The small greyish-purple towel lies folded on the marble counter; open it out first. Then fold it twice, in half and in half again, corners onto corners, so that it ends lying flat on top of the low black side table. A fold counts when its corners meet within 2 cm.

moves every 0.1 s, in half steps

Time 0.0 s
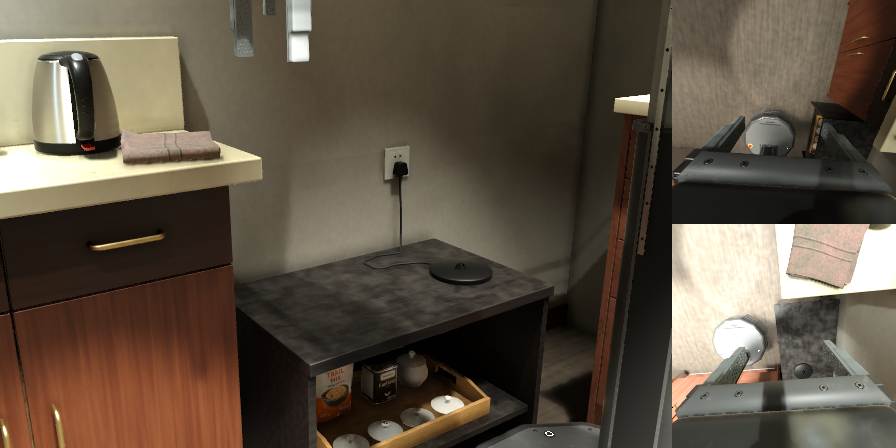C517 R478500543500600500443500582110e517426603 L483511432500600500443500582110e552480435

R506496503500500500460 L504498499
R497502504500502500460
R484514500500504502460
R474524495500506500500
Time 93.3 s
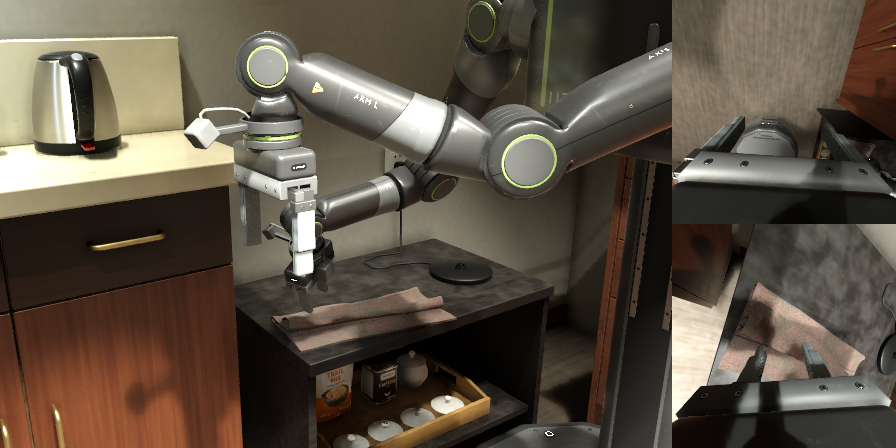C517 R488638565507591541549461578058e546575576 L483568432500600500443500582110e552536435

R513490522482524512540
R513494522485524506540
R515496522488524500527
R517498524490526501500
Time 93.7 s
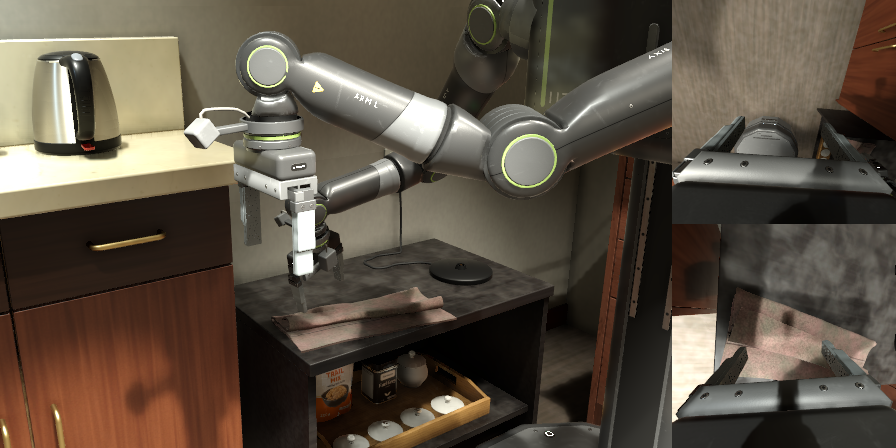C517 R490638570511595530564471571106e547568587 L483568432500600500443500582110e552536435

R515500524492526501500
R517504526492526503500
R517506526489524507500
R516508528487524510500
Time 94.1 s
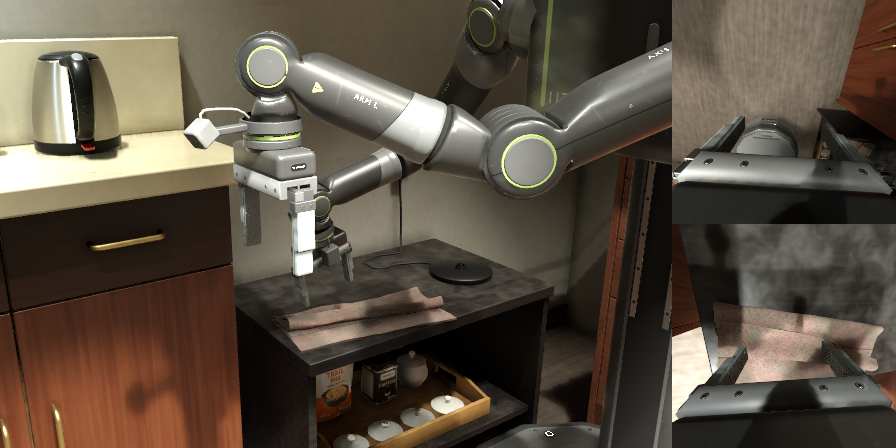C517 R494639576512597520578478559106e549562594 L483568432500600500443500582110e552536435

R516510530484526512500
R518512531484526514500
R518512529484526514500
R518510529484526514500
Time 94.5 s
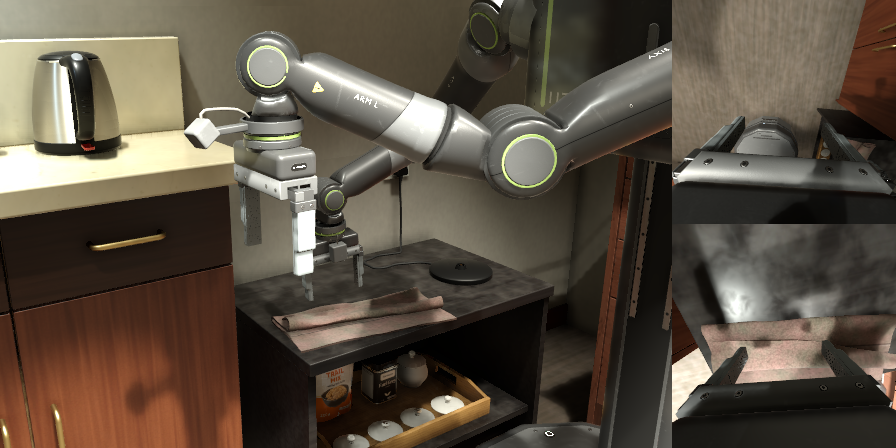C517 R497642582505600506590493543106e554554603 L483568432500600500443500582110e552536435

R517510526486524514500
R510506515491514509500
R505500505
hold
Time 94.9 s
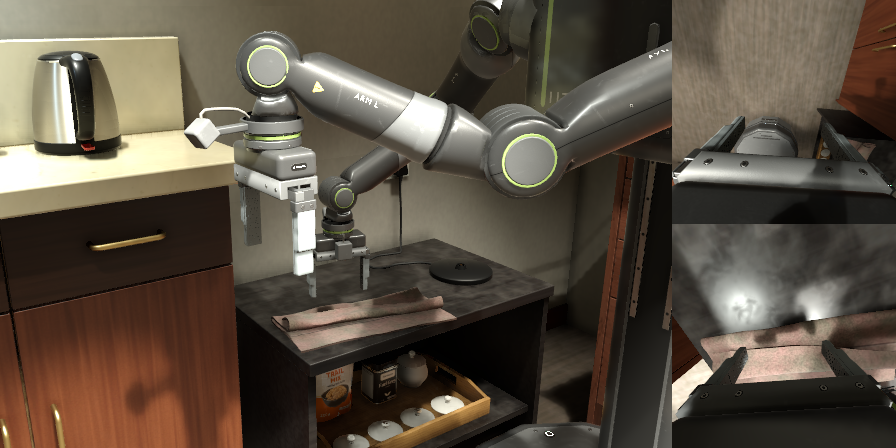C517 R499643585500600500594500535106e557550607 L483568432500600500443500582110e552536435

hold
R502516500
R500536502
R500542502500498500500
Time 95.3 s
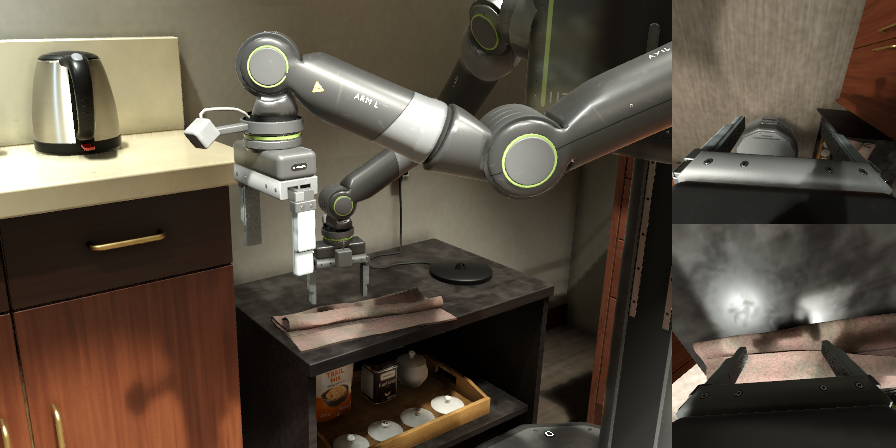C517 R499649586500600500594500535106e558553604 L483568432500600500443500582110e552536435

R502538500
R508522487
R512504469
R515496464
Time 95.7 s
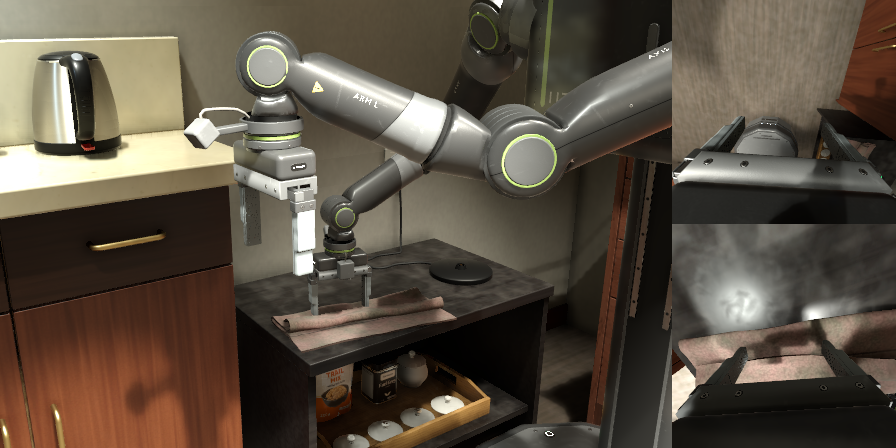C517 R500653583500600500593500536106e559558600 L483568432500600500443500582110e552536435

R517498464
R517496462
R517494460
R518490458
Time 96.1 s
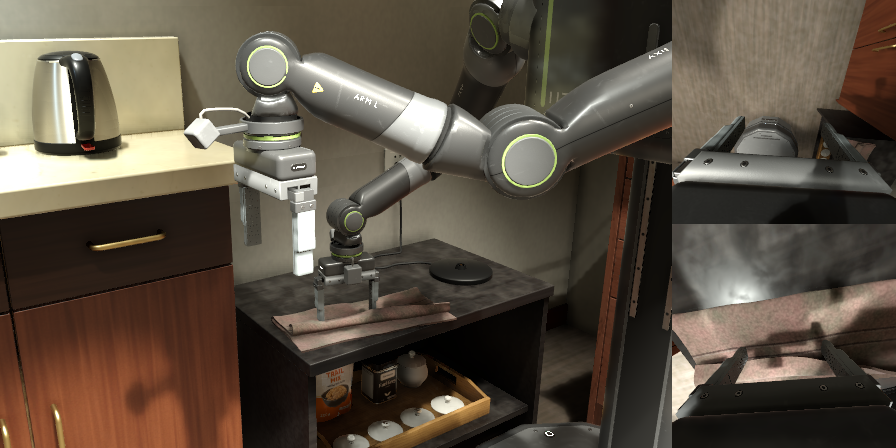C517 R504652573500600500593500536106e562561598 L483568432500600500443500582110e552536435

R518488456
R518484456
R518480458
R519472466
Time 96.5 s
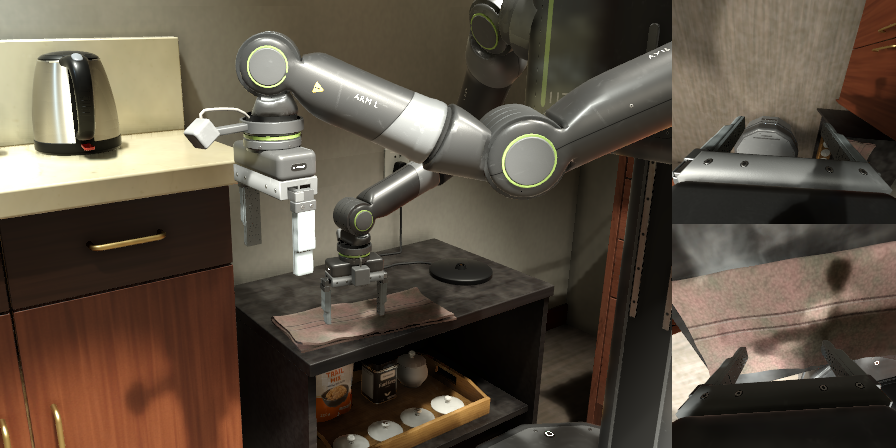C517 R508648564500600500593500536106e566564596 L483568432500600500443500582110e552536435

R520464474
R520454489
R516448498
R512466502
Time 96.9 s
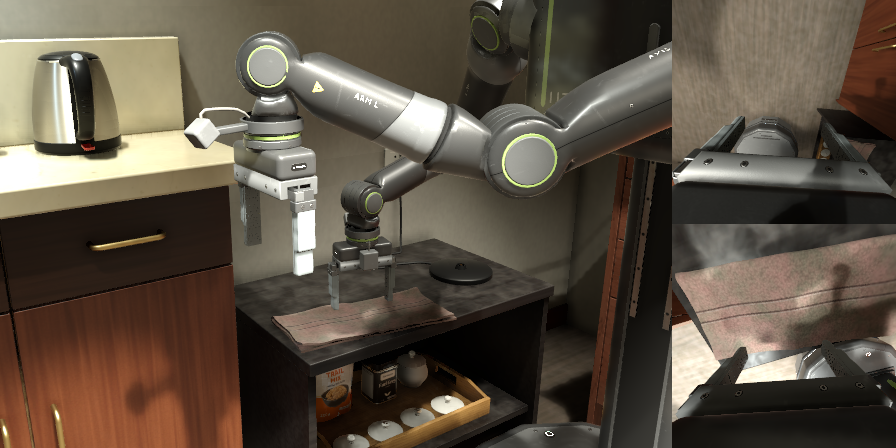C517 R511639562500600500593500536106e568559600 L483567432500600500443500582110e552536435

R506488501
hold
hold
R529502522500498500494
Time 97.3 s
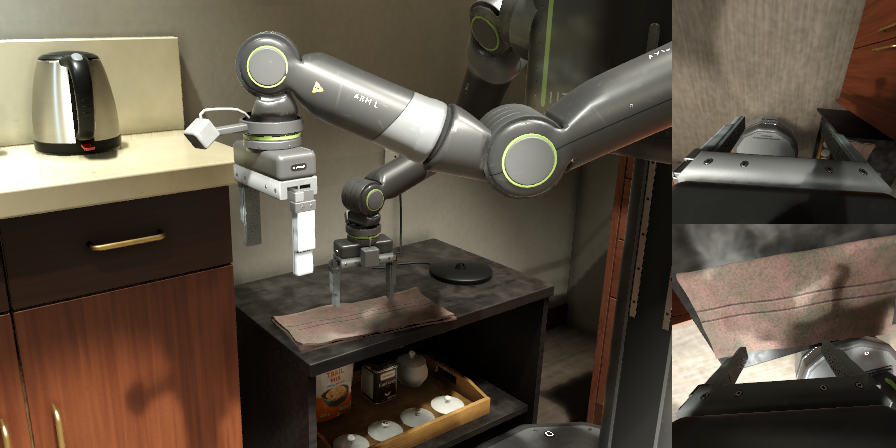C517 R512638562500600500593500536106e568558601 L483568432500600500443500582110e552536435

R561506544500496502500
R571508554500494502500
R571508554500494500500
R570508552500496500500
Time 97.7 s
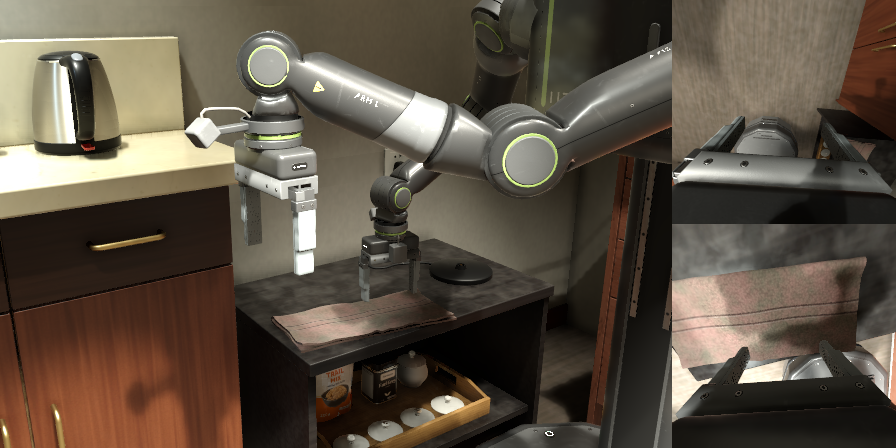C517 R527641574500600500592500540100e579549608 L483567432500600500443500582110e552536435

R570508552502496500494
R572508552502494500500
R572510552500494500494
R570508552500496500500
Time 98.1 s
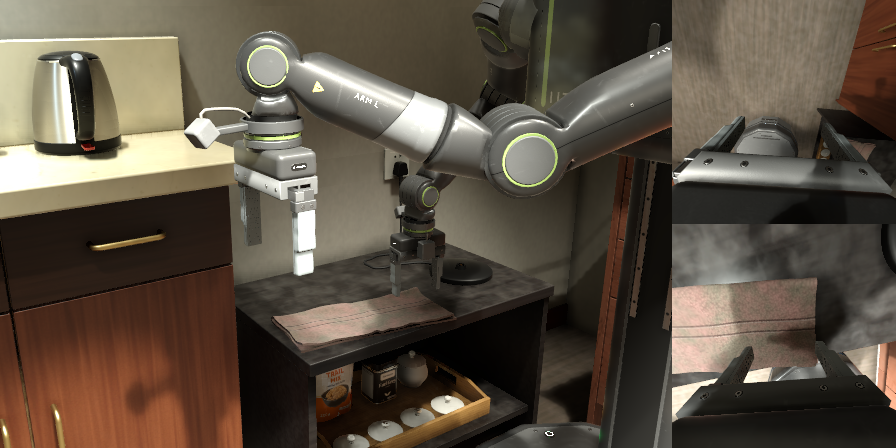C517 R543643586500600500590500544088e590540612 L483567432500600500443500582110e552536435

R564506547500496500494
R540504530
R515502510500500500494
hold
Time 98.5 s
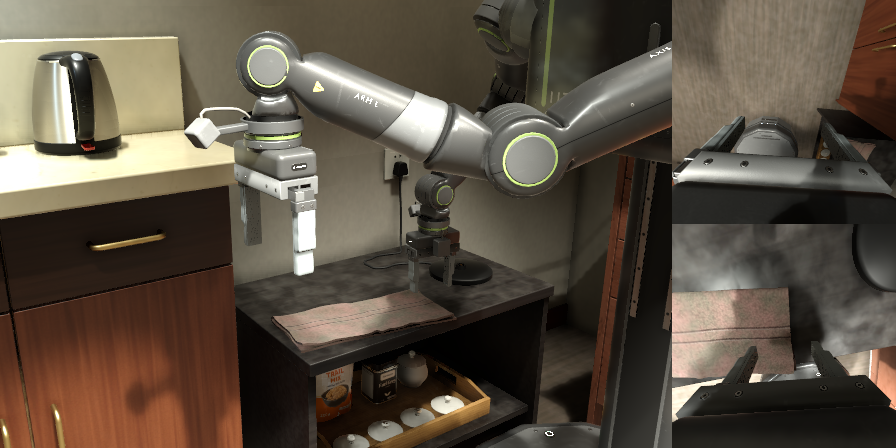C517 R550644592500600500589500545077e595535612 L483568432500600500443500582110e552536435

R500498498500500500494
hold
R502498500500500500494
hold
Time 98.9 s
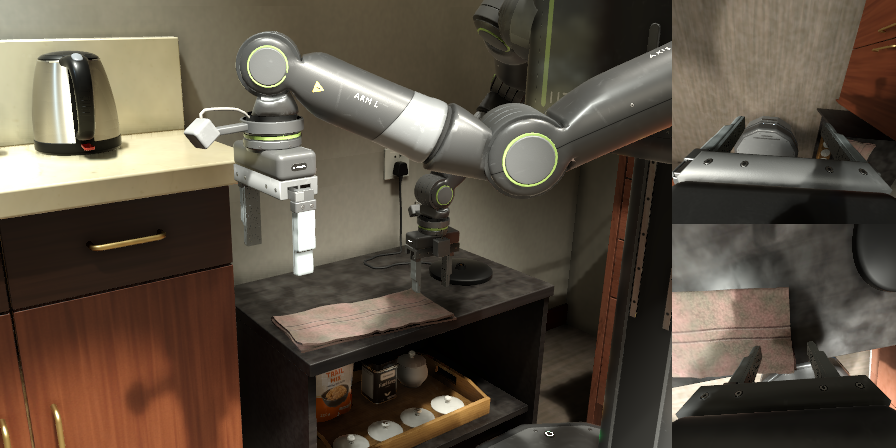C517 R550644591500600500589500545065e595535612 L483568432500600500443500582110e552536435

R502498500500500500494
hold
R502500498500500500494
hold
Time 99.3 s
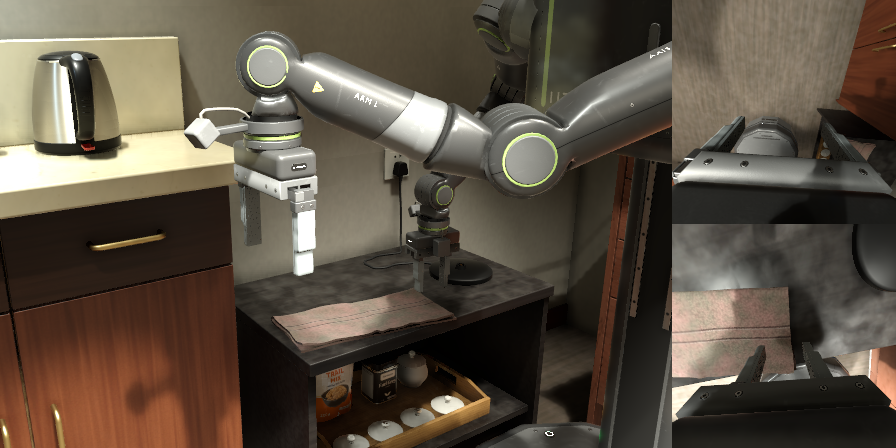C517 R550644591500600500589500545053e595535612 L483568432500600500443500582110e552536435

R500498500500500500494
R500498500
R502498500500500500494
hold
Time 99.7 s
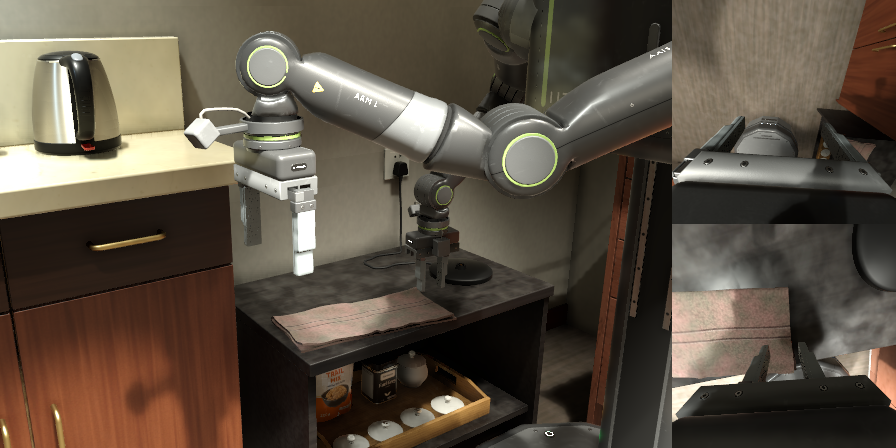C517 R550644591500600500589500545041e595535612 L483568432500600500443500582110e552536435

R502498500500500502494
R498512498
R495532495500498500500
R495538495
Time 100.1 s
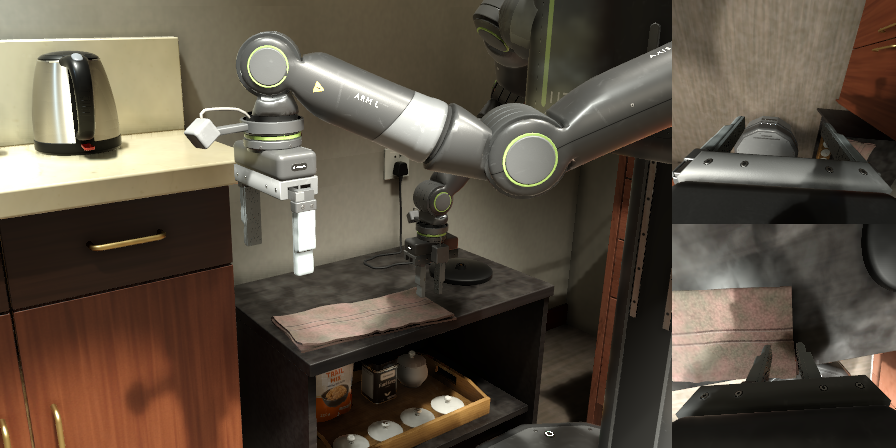C517 R549648591500600500589500546035e595539611 L483568432500600500443500582110e552536435

R498530498
R500522498
R502520498
R502516500
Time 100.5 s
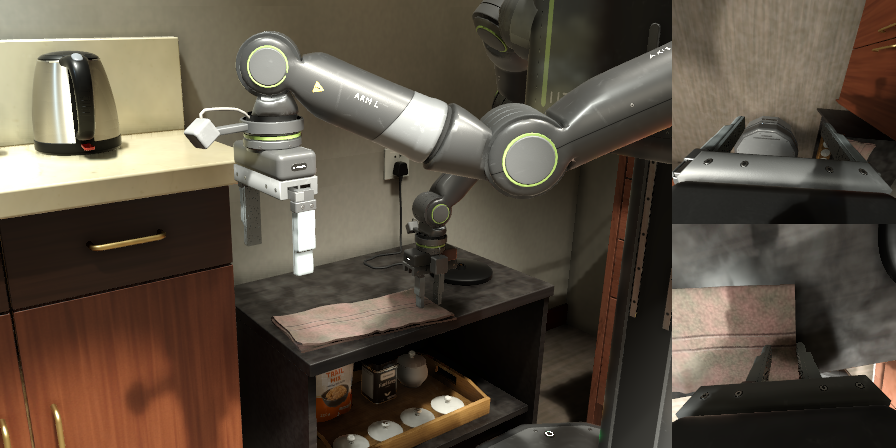C517 R549654591500600500589500546035e596545607 L483568432500600500443500582110e552536435

R500506500500500500497
R500500500500500500490
R502500500500500500490
R502500498500500500494
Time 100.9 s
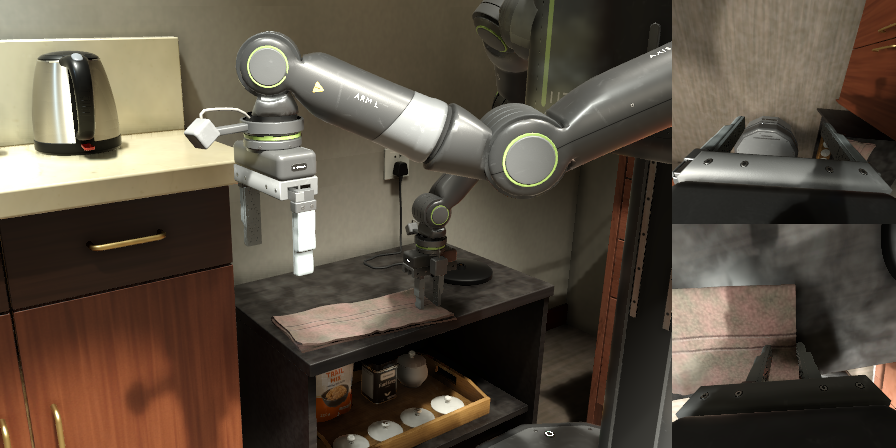C517 R549654591500600500589500546033e595545607 L483568432500600500443500582110e552536435

hold
R502500500502500500494
R502500500502500500494
hold
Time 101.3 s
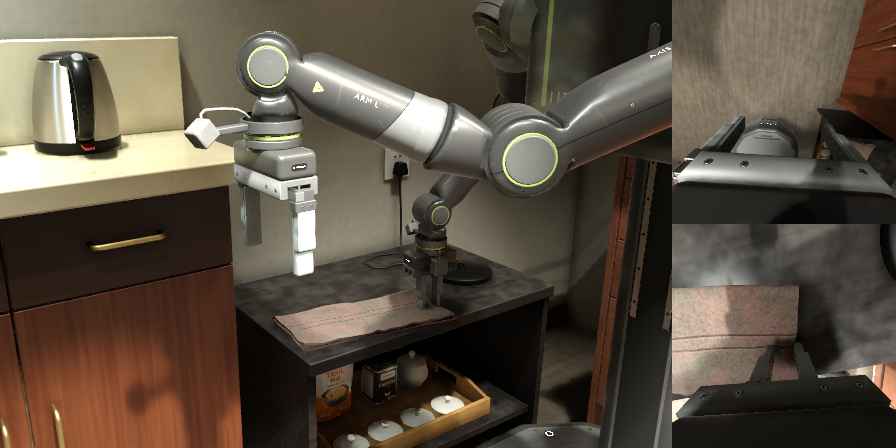C517 R549654591500600500589500546028e596545607 L483568432500600500443500582110e552536435

hold
hold
R502500500500500500494
R502500500500500500494
hold
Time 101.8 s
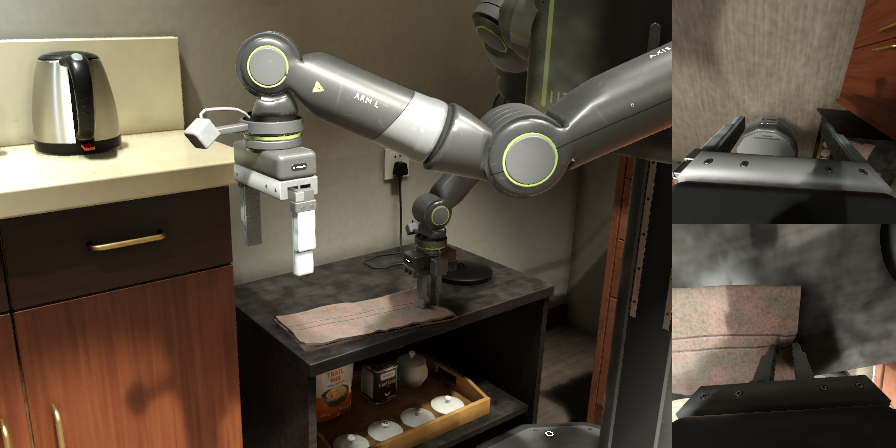C517 R549654591500600500589500546023e596545607 L483568432500600500443500582110e552536435

hold
R502500500500500500494
hold
hold
hold
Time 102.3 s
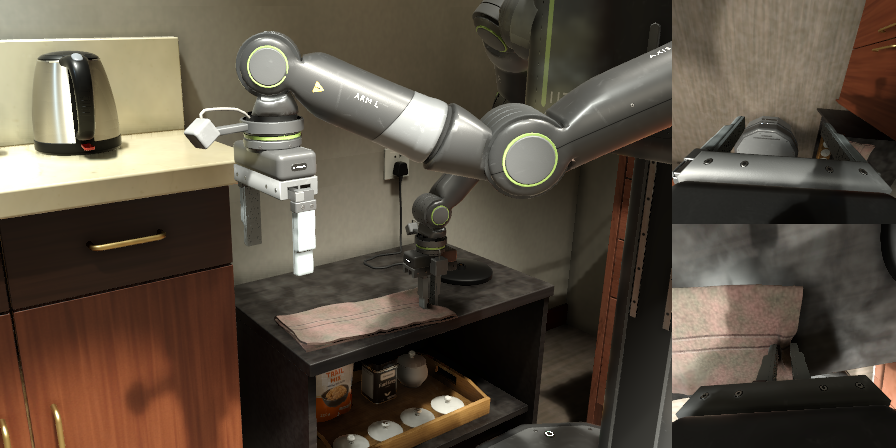C517 R549654591500600500589500546017e596545607 L483568432500600500443500582110e552536435

R502500500500500500495
R502500500500500500496
hold
R502500500500502500497
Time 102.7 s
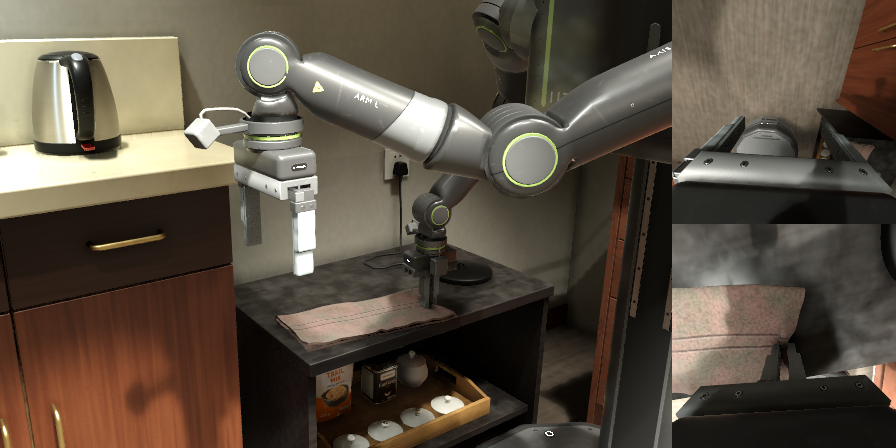C517 R548654591500600500589500546010e596545607 L483568432500600500443500582110e552536435

hold
R502502500500500500500
hold
R502500500500500500497
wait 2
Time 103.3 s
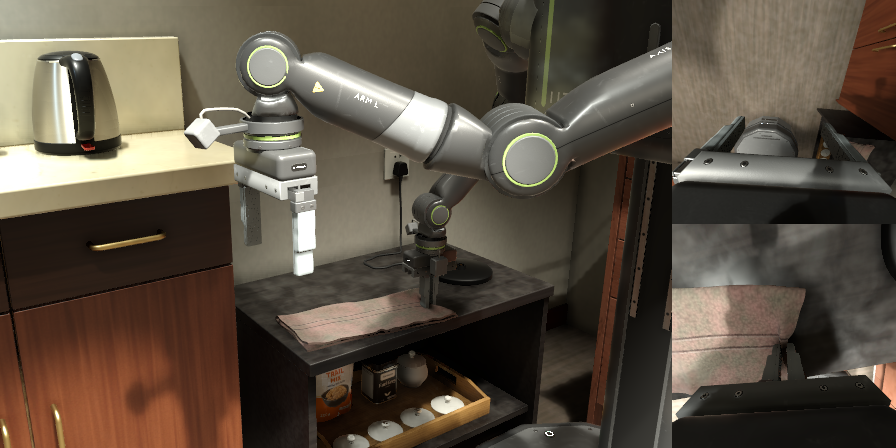C517 R548654591500600500589500546007e595545607 L483568432500600500443500582110e552536435

R496468497
R490434497502500498500
R488422496503500496500
R487422494505500495500
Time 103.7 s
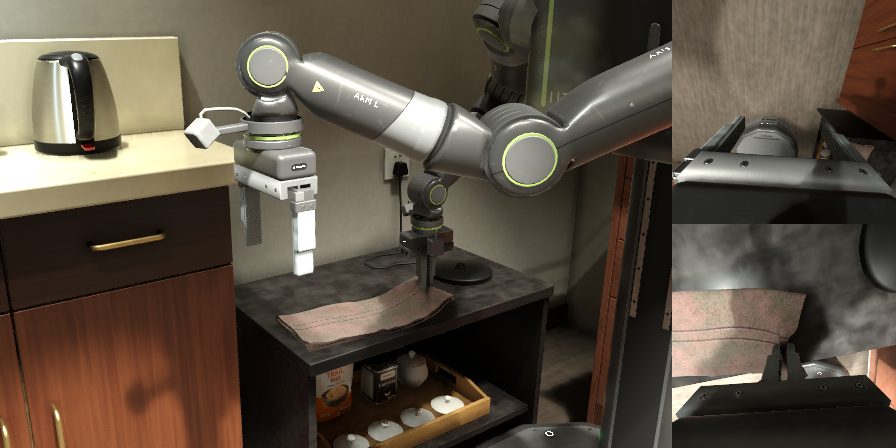C517 R546641590502600501589498546007e592536613 L483568432500600500443500582110e552536435

R485424492507500491500
R483426492508500487500
R477426491508500485500
R473426490510500485500
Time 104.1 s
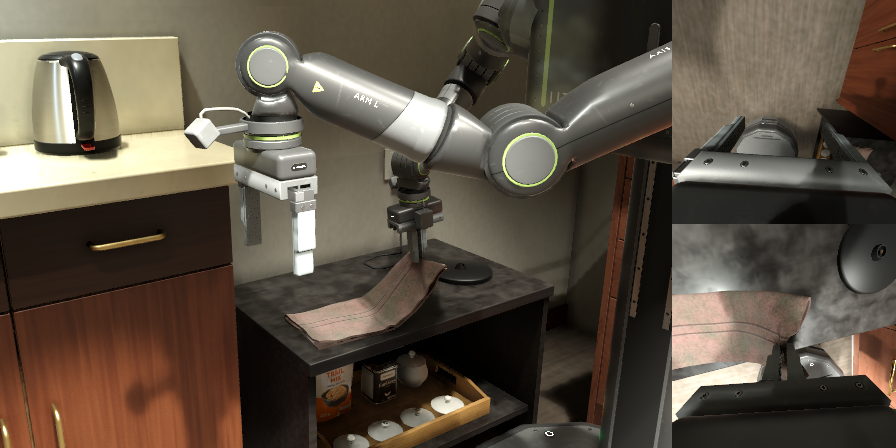C517 R541624588511599508588486545007e578523620 L483568432500600500443500582110e552536435

R471428490508500489500
R473434490505500491500
R485460492
R496486497502500498500
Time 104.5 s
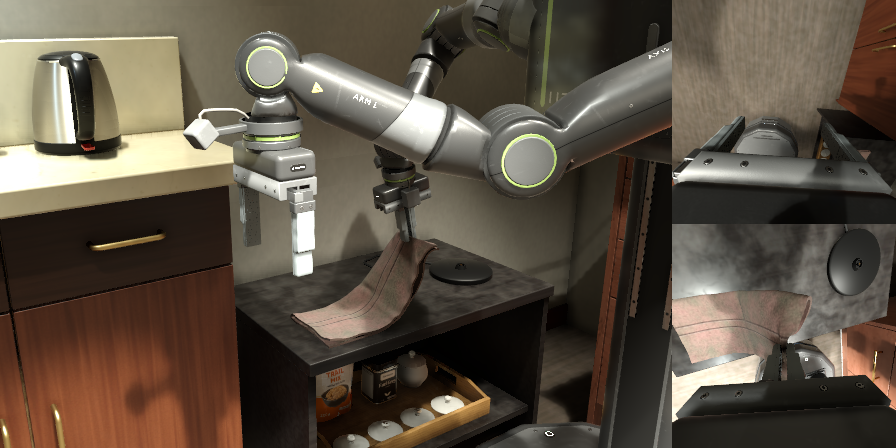C517 R536613586517598512587480544007e559509622 L483568432500600500443500582110e552536435

hold
hold
hold
hold
hold
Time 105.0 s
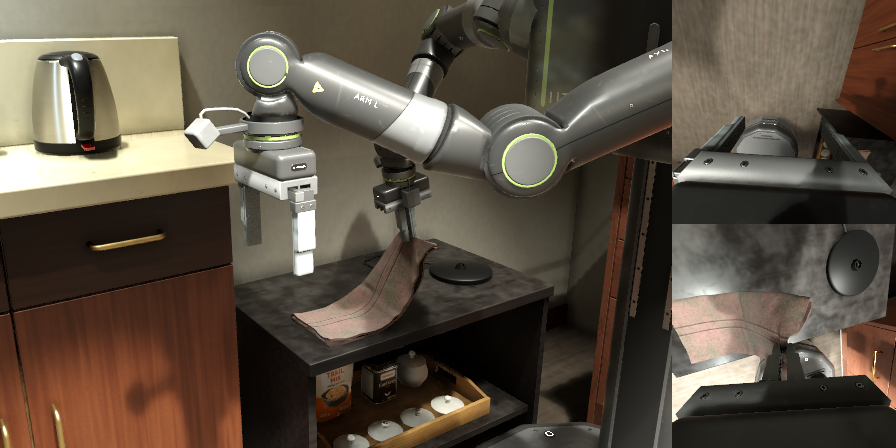C517 R536613586517598512587479544007e559509622 L483568432500600500443500582110e552536435

hold
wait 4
R471514490498498500500
R440530480498496498500
R431536475499496496500
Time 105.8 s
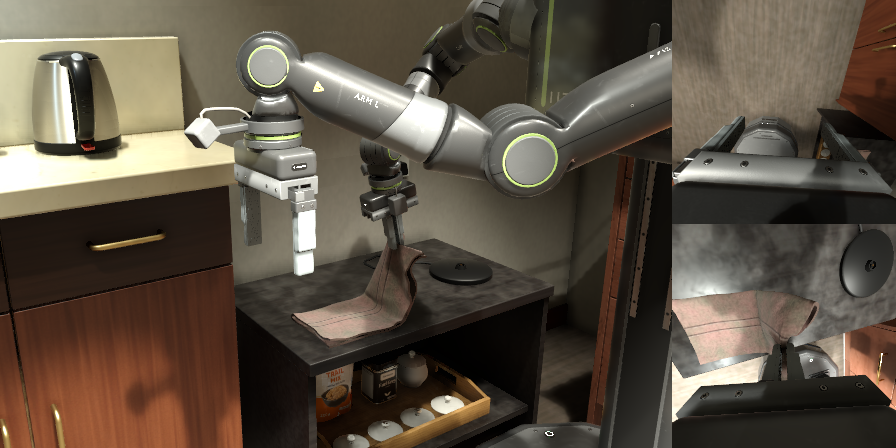C517 R528618583518598511586479546007e559518621 L483568432500600500443500582110e552536435

R435536473501498494500
R437538469505498491500
R440540468508496487500
R445548471508496485500
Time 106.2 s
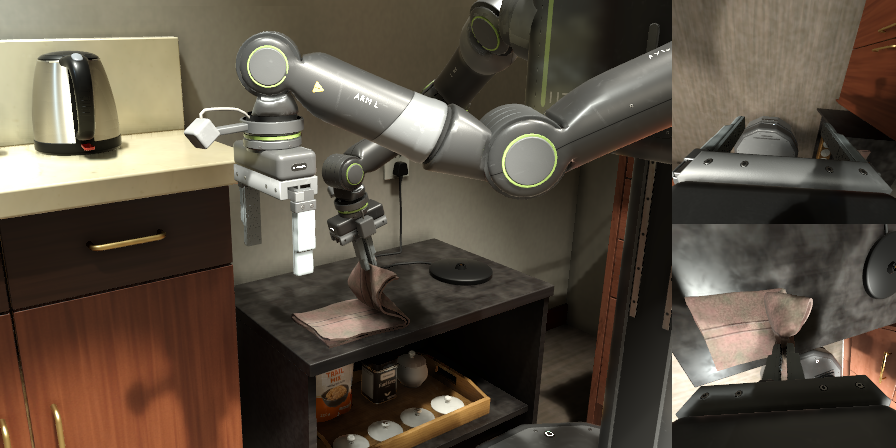C517 R514627577526595515583470547007e556544610 L483568432500600500443500582110e552536435

R453554474508496487500
R463554477506496489500
R470550480505498491500
R474544484505498495500
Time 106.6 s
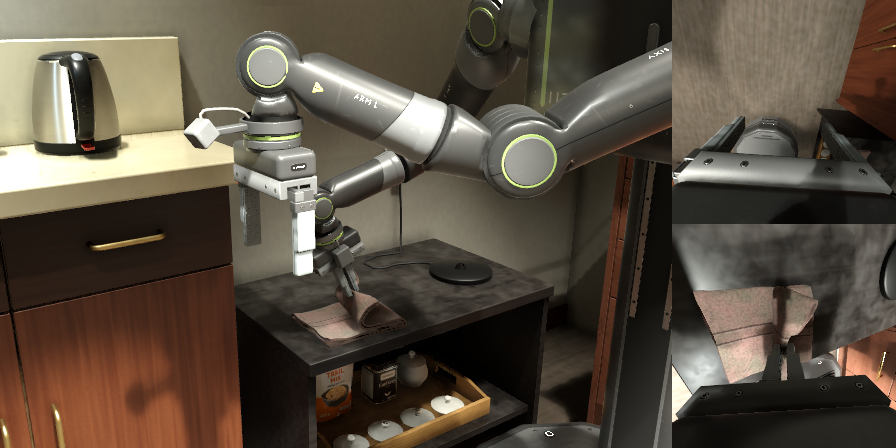C517 R505639571534592519579461547007e550563593 L483568432500600500443500582110e552536435

R478540487504498497500
R480538487503500496500
R482534487503500496500
R491520493
